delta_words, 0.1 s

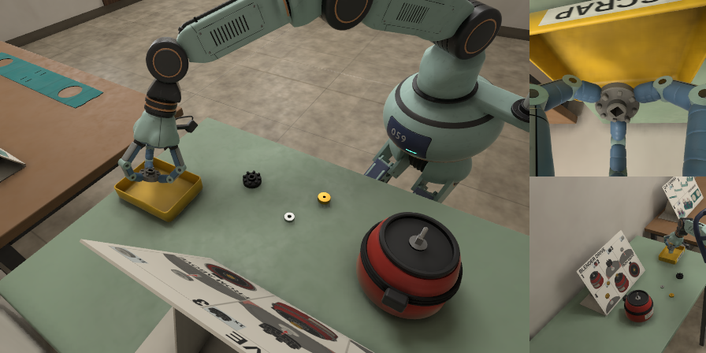R -266 479 479, -32 89 -33, 37 -20 -90, 36, tips 0 -26 132, 22 13 132, -22 14 132. Camera 537, -3 71 70, 100 4 0

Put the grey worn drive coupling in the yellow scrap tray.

R down 5 close 15t500507497i492495496m507495497
